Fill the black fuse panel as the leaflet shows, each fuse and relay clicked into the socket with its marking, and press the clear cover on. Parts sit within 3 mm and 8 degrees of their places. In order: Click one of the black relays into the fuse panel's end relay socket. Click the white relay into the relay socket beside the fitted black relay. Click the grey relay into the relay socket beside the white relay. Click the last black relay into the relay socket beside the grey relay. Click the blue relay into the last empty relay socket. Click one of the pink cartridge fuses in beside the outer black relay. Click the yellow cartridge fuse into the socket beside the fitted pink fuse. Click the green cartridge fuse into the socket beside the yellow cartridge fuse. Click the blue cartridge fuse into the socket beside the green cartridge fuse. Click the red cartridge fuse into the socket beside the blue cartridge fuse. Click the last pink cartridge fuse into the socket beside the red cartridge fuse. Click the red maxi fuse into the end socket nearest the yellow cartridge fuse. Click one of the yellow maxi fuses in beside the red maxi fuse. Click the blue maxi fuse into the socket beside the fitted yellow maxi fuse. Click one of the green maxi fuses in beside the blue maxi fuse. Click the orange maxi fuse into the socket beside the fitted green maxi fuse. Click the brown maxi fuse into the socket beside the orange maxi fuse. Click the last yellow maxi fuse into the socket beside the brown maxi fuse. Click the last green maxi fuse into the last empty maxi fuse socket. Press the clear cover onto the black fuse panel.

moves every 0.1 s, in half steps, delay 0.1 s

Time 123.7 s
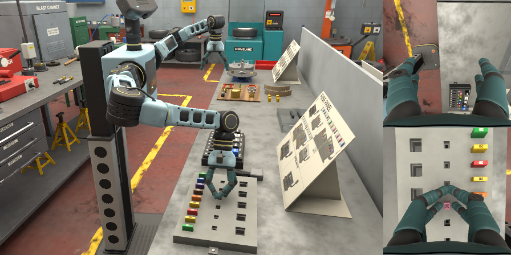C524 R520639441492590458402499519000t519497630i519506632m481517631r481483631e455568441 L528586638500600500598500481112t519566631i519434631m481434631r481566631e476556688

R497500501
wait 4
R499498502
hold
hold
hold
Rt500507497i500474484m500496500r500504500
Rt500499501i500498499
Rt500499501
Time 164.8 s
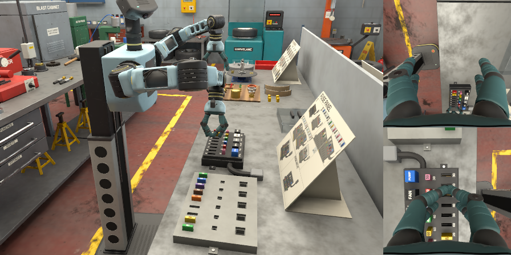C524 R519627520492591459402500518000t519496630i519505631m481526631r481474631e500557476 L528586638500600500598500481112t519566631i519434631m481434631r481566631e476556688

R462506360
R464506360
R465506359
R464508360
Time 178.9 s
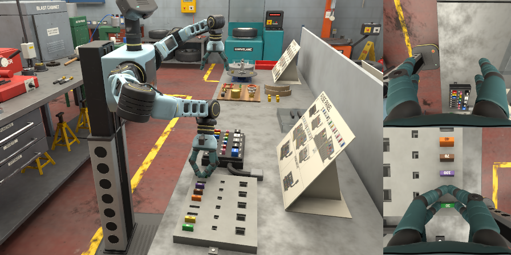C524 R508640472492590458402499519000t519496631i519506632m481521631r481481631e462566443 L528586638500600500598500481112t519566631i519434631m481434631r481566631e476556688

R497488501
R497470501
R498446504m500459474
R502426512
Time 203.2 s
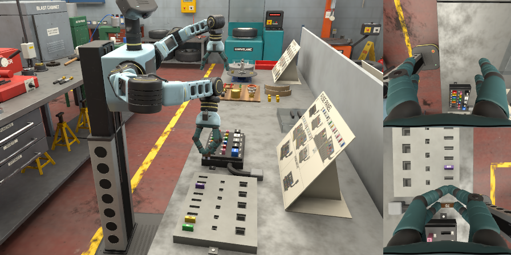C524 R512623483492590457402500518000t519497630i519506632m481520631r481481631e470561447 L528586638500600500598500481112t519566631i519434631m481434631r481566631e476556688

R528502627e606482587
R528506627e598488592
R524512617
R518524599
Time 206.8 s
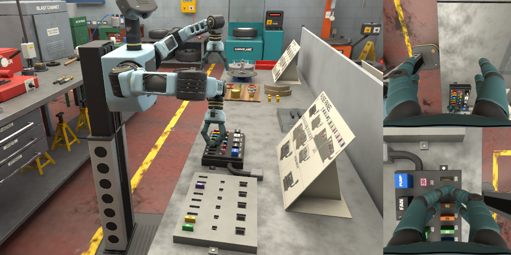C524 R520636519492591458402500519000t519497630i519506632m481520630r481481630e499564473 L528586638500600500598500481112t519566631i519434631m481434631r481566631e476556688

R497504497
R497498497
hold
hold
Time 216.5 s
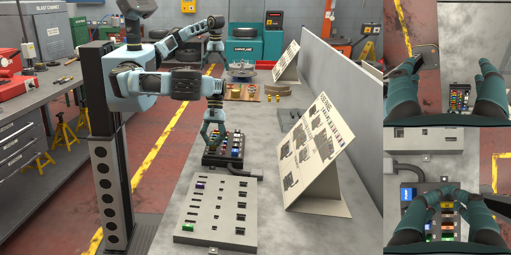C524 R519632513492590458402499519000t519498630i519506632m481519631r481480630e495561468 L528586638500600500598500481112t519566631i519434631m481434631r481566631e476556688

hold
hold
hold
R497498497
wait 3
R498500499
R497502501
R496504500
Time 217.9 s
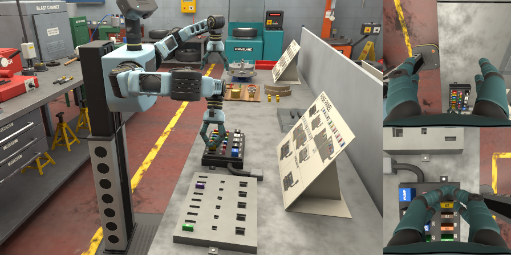C524 R518633512492590458402500519000t519498630i519506632m481519631r481480630e495562467 L528586638500600500598500481112t519566631i519434631m481434631r481566631e476556688

hold
hold
Rm500460474
hold
hold
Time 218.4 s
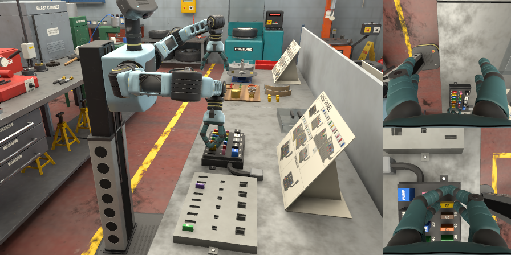C524 R518634513492590458402500519000t519498630i519506632m481519631r481480630e495562468 L528586638500600500598500481112t519566631i519434631m481434631r481566631e476556688

R499508497
R499516497
R498520499
R498520499
R497518497
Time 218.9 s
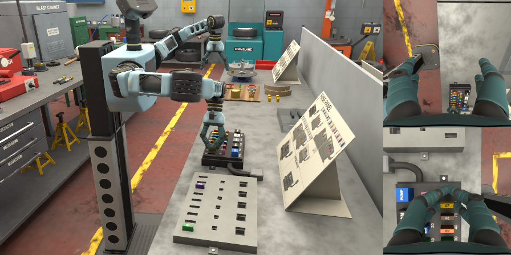C524 R518635513492590458402500519000t519498630i519506632m481519631r481481630e495563468 L528586638500600500598500481112t519566631i519434631m481434631r481566631e476556688

R499516497
R499504497
R499498497
hold
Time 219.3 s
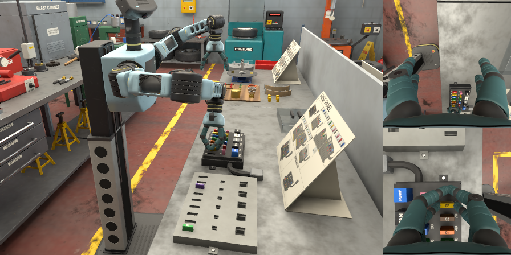C524 R518636513492591458402500519000t519498630i519506632m481519630r481480630e495563468 L528586638500600500598500481112t519566631i519434631m481434631r481566631e476556688

R498498499
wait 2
Rt500524485m500497498r500502498
Rm500510499r500490499
hold
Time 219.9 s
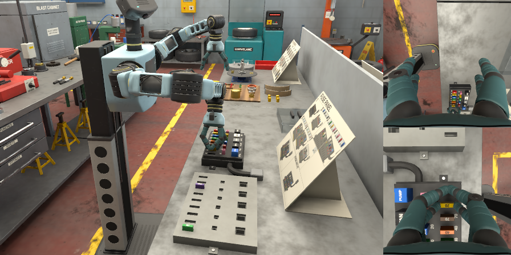C524 R518636512492590458402499519000t519497630i519506632m481519631r481480630e495563468 L528586638500600500598500481112t519566631i519434631m481434631r481566631e476556688

Rt500525484m500511499r500489499
Ri500459465m500504501r500497501
Rm500499501r500502501
Rm500496501r500507502
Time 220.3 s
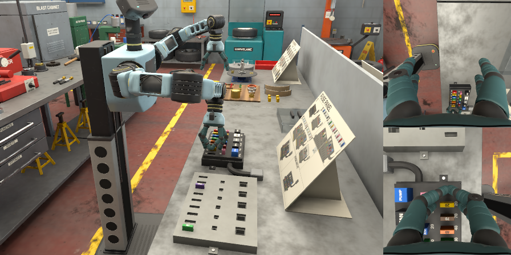C524 R518636513492590458402499519000t519497630i519506632m481530630r481470629e495563468 L528586638500600500598500481112t519566631i519434631m481434631r481566631e476556688

Rr500505502
Rr500502501
hold
hold
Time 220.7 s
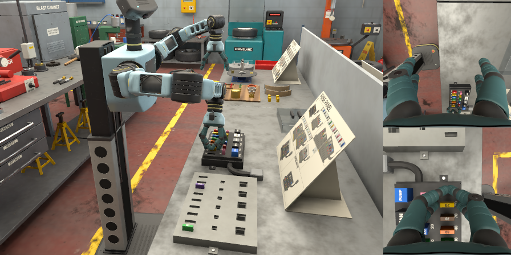C524 R518636513492590458402499519000t519497630i519506632m481526631r481475632e495563468 L528586638500600500598500481112t519566631i519434631m481434631r481566631e476556688

R496484498
R496466494
R492454477
R487450453
R481464418
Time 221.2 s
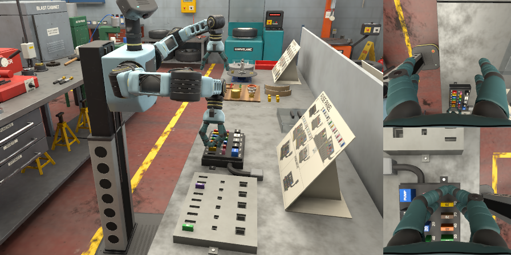C524 R518631511492590458402500518000t519497630i519506632m481526631r481475632e494561466 L528586638500600500598500481112t519566631i519434631m481434631r481566631e476556688

R474480389e416492422
R468496371
R465502363
R465504363
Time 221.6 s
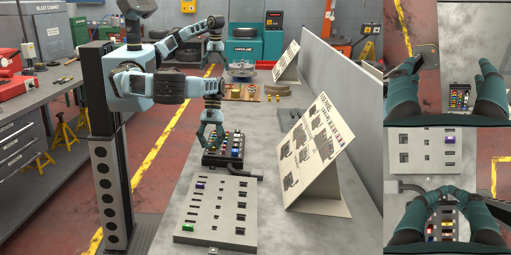C524 R514627492492591459402500518000t519497630i519506632m481526631r481475632e476561450 L528586638500600500598500481112t519566631i519434631m481434631r481566631e476556688

R465504363
R465504363
R466506361
R466506361
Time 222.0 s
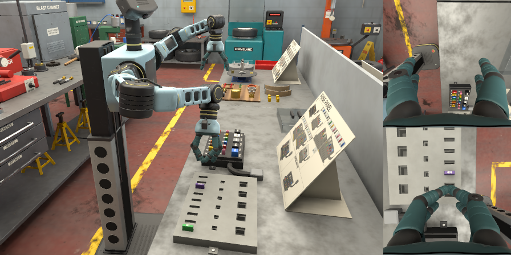C524 R510628472492591459402500519000t519497630i519506632m481526631r481475632e459565442 L528586638500600500598500481112t519566631i519434631m481434631r481566631e476556688

R466506361
R465506363
R464506360
R464504360e424530509
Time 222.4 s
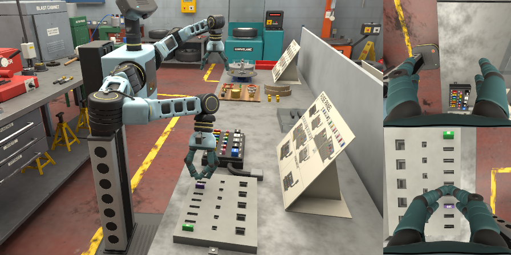C524 R505629448492591459402499519000t519497630i519506632m481526631r481475632e440571440 L528586638500600500598500481112t519566631i519434631m481434631r481566631e476556688

R464504360e437528510
R466508361
R468514367
R471524385
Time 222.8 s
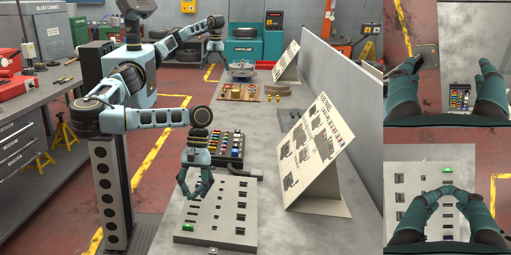C524 R500630425492591459402499519000t519497630i519506632m481526631r481475632e428576441 L528586638500600500598500481112t519566631i519434631m481434631r481566631e476556688

R476534409
R485540444
R492540473
R497532492
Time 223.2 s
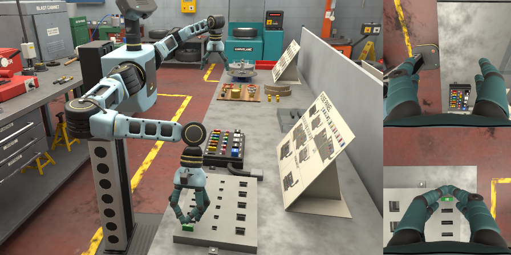C524 R496635408491591459402499519000t519497630i519506632m481526631r481475632e425576441 L528586638500600500598500481112t519566631i519434631m481434631r481566631e477556688

R498520499
R497512501
hold
R497504501
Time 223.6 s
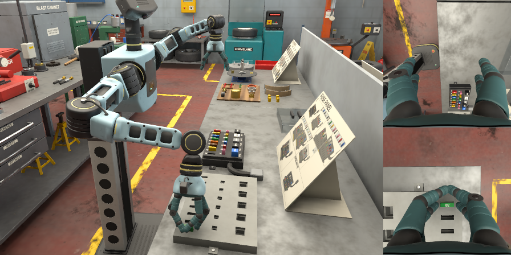C524 R496640407492591458402499519000t519497630i519506632m481526631r481475632e426576441 L528586638500600500598500481112t519566631i519434631m481434631r481566631e477556688

hold
hold
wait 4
R498498504
hold
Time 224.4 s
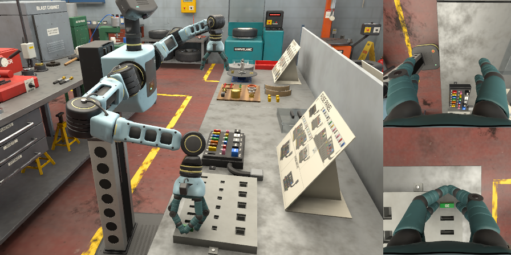C524 R496640407492590458402499519000t519497630i519506632m481526631r481475632e426576441 L528586638500600500598500481112t519566631i519434631m481434631r481566631e477556688

hold
hold
Rt500508496i500474484m500496500r500506499
Rt500499501i500498499
Rr500506500
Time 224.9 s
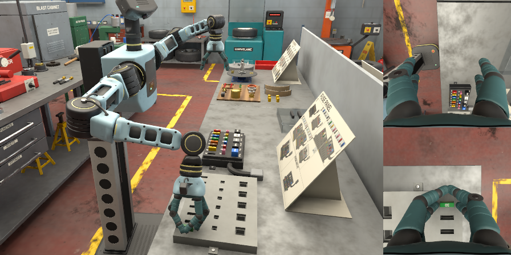C524 R496640407492590458402499519000t519497630i519506632m481525631r481476631e426576441 L528586638500600500598500481112t519566631i519434631m481434631r481566631e477556688

Rm500496500r500505500
Rt500502499i500496498m500500501r500501500
Rt500509496i500485493m500489497r500512496
Rt500518490i500471483m500474489r500527488
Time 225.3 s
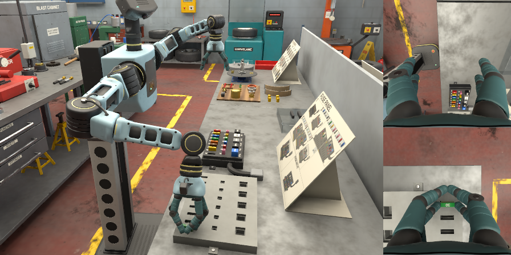C524 R496640407492590458402499519000t519494632i519508632m481523631r481479632e426576441 L528586638500600500598500481112t519566631i519434631m481434631r481566631e477556688

Rt500526482i500460468m500461477r500539476
R497494501t500528480i500459465m500459475r500541473
R497476501t500527481e495508502
R498454504
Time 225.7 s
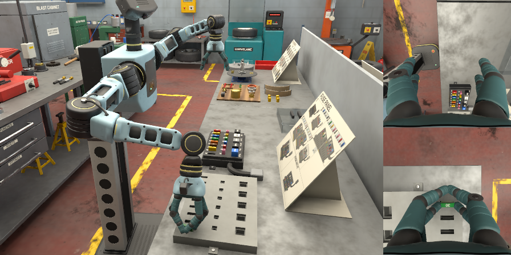C524 R496640407492590458402499519000t519497630i519506632m481520630r481482631e426576441 L528586638500600500598500481112t519566631i519434631m481434631r481566631e477556688

R502430512
R505418528
R513426560
R521444594
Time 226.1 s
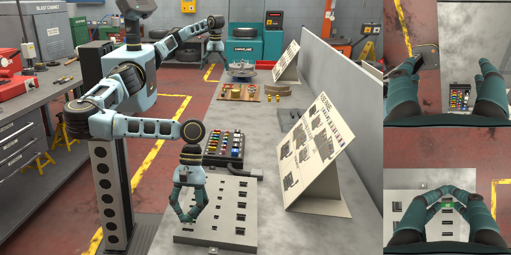C524 R496630409492591458402500518000t519497630i519506632m481520630r481482631e425577442 L528586638500600500598500481112t519566631i519434631m481434631r481566631e477556688

R526468618
R527484629
R527494634
R527498634
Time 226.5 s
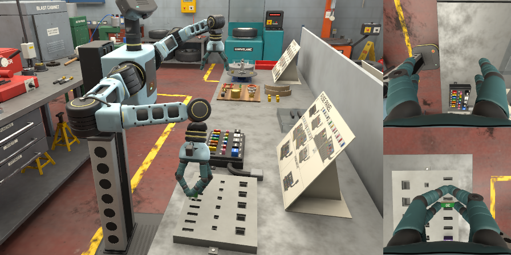C524 R500623426492590458402500518000t519497630i519506632m481520630r481482631e428575441 L528586638500600500598501481112t519566631i519434631m481434631r481566631e477556688

R527500634
R527502634
R528500636e597466503
R528500636e606460511
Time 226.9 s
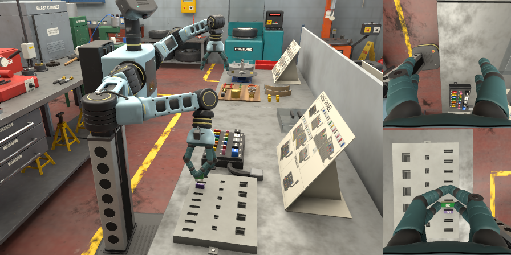C524 R505623448492590457402500519000t519497630i519506632m481520630r481482631e440571439 L528586638500600500598500481112t519566631i519434631m481434631r481566631e477556688

R527500636e617452522
R527500634e621456532
R527500634e624462545
R527502634e625470558
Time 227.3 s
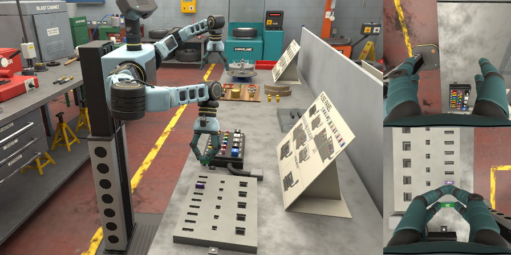C524 R510623471492590457402500518000t519497630i519506632m481520630r481482631e459563443 L528586638500600500598500481112t519566631i519434631m481434631r481566631e476556688

R527504636e622474570
R526508631e612480574
R523518614
R516528590
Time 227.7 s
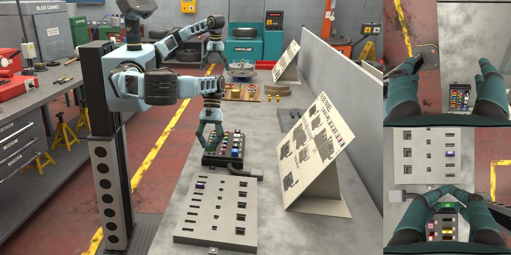C524 R515623494492590457402500518000t519497630i519506632m481520630r481482631e480558454 L528586638500600500598500481112t519566631i519434631m481434631r481566631e476556688

R509534556
R503536528
R500530511
R497522501
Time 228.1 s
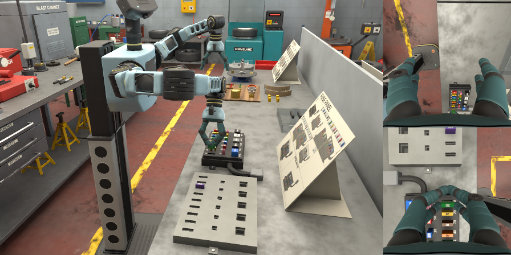C524 R517629505491590457402499519000t519497630i519506632m481520630r481482631e490560462 L528586638500600500598500481112t519566631i519434631m481434631r481566631e476556688

R497514501
R498508499
hold
hold
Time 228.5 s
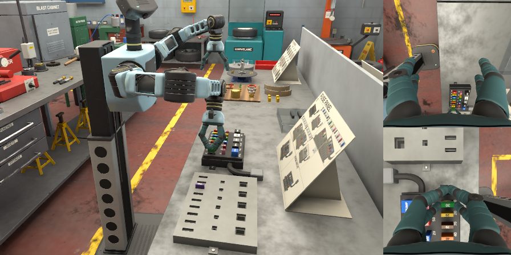C524 R517632506491590458402499519000t519497630i519506632m481520630r481482631e490561462 L528586638500600500598500481112t519566631i519434631m481434631r481566631e476556688

R498500499
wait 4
R496500498
R497500497
hold
hold
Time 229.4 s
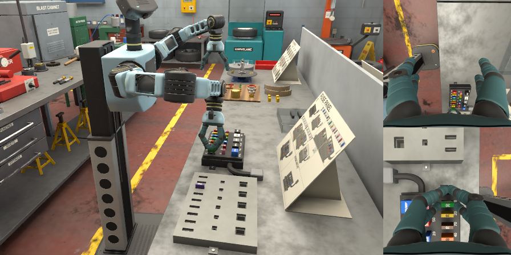C524 R517632506492590458402499519000t519497630i519506632m481520630r481482631e490561462 L528586638500600500598500481112t519566631i519434631m481434631r481566631e476556688

hold
R498500499499500497500
R500502500500500496500
R500504500500500496500
R498506499
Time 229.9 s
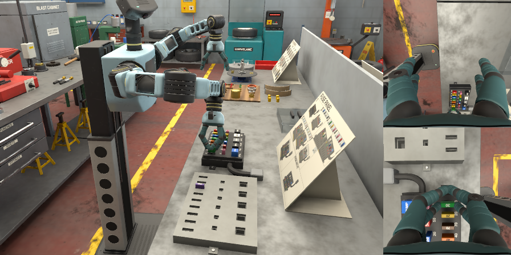C524 R518632506493590458402501519000t519497630i519506632m481520630r481482631e490561462 L528586638500600500598500481112t519566631i519434631m481434631r481566631e476556688

R496508498
R498508499
R498506499
hold
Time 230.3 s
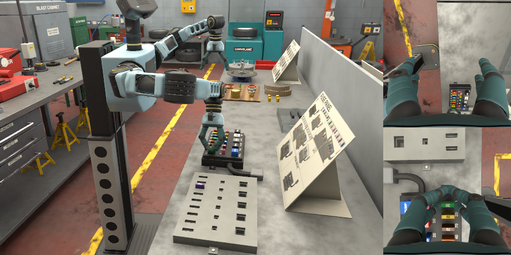C524 R518633506494590458402502519000t519497630i519506632m481520630r481482630e490562462 L528586638500600500598500481112t519566631i519434631m481434631r481566631e476556688

hold
hold
hold
R498508499
R498516499
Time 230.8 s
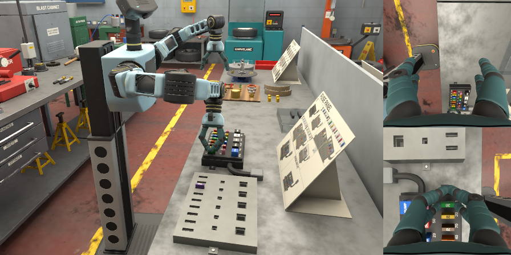C524 R518634506494591458402502519000t519497630i519506632m481520630r481482630e490562462 L528586638500600500598500481112t519566631i519434631m481434631r481566631e476556688

R498520499
R498520499
R499518497
R499514497
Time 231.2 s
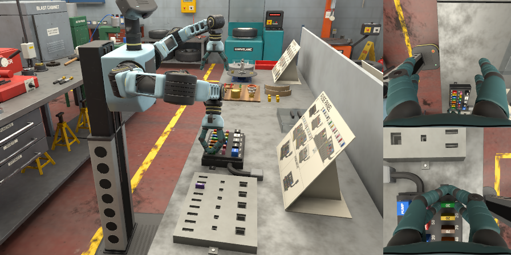C524 R517636506494591458402502519000t519497630i519506632m481520630r481482630e491563462 L528586638500600500598500481112t519566631i519434631m481434631r481566631e476556688

R499504497
R499498497
hold
R498498499
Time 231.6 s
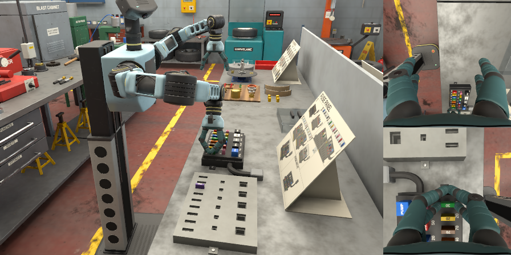C524 R518636506493591458402501519000t519497630i519506632m481520630r481482630e491563462 L528586638500600500598500481112t519566631i519434631m481434631r481566631e476556688

R498498499
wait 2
Rt500525484m500498498r500503497
Rm500511500r500490499
Rr500491499
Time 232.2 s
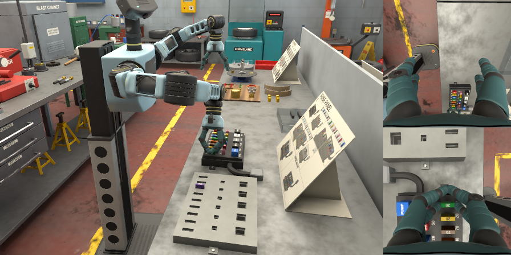C524 R518636506493590458402501519000t519497630i519506632m481522630r481481630e491563462 L528586638500600500598500481112t519566631i519434631m481434631r481566631e476556688

Rm500511500r500490500
Rm500502500r500495501
Rm500497501r500500501
Rm500494501r500503502
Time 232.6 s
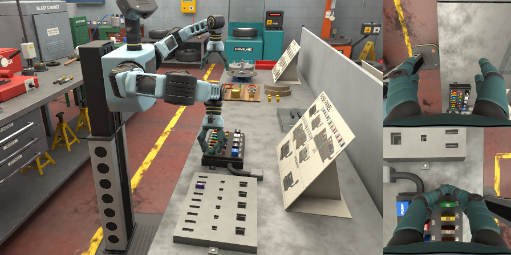C524 R518636506494590458402502519000t519497630i519506632m481531630r481472630e491563462 L528586638500600500598500481112t519566631i519434631m481434631r481566631e476556688

Rr500505503
Rr500502501
hold
Rr500499499
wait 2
R498490499t500497498i500489491m500498500r500502500
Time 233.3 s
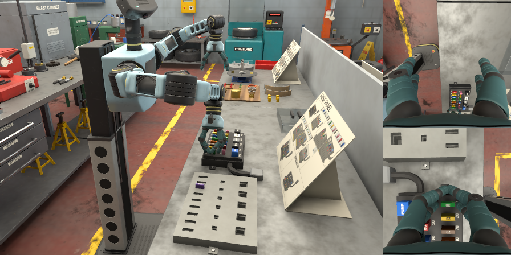C524 R518636506494590458402502519000t519497630i519506632m481525631r481475631e491563462 L528586638500600500598500481112t519566631i519434631m481434631r481566631e476556688

R496476498t500480501i500521499m500501500r500498500
R496458498t500479501m500502500r500498500
R497444497t500483501
R495430491t500492500
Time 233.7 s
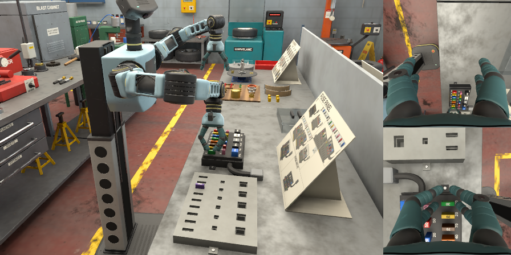C524 R518633506494591458402502519019t519481631i519517630m481525631r481474631e490562462 L528586638500600500598500481112t519566631i519434631m481434631r481566631e476556688

R492422488e481466489
R490428483e477464488
R488438482e478464491
R489452484e480468491
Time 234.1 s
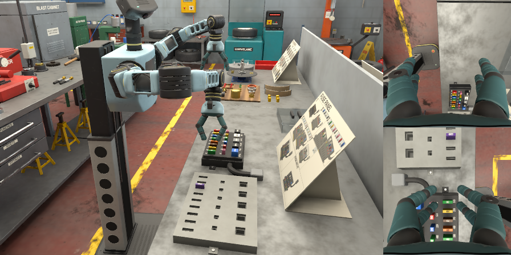C524 R517620504494591458402502518037t519473631i519527631m481527631r481473631e487556460 L528586638500600500598500481112t519566631i519434631m481434631r481566631e476556688

R490464487e485472496
R493478491e490482498
hold
hold
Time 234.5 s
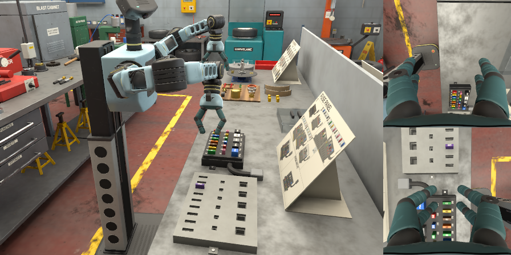C524 R515613502494591458402502519037t519473631i519527631m481527631r481473631e483551458 L528586638500600500598500481112t519566631i519434631m481434631r481566631e476556688

hold
hold
B500500498
B500502492
B499504483
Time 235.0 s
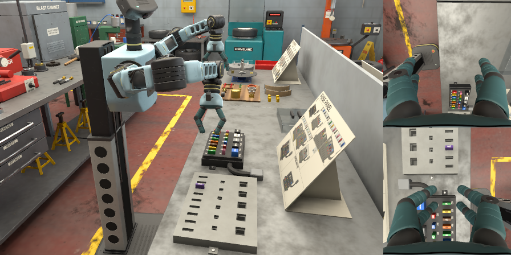C524 R515613501493590458402502519037t519473631i519527631m481527631r481473631e483551458 L529586638500600500598500481112t519566631i519434631m481434631r481566631e477556688

B499506473
B499508465
B499510457
B498512449
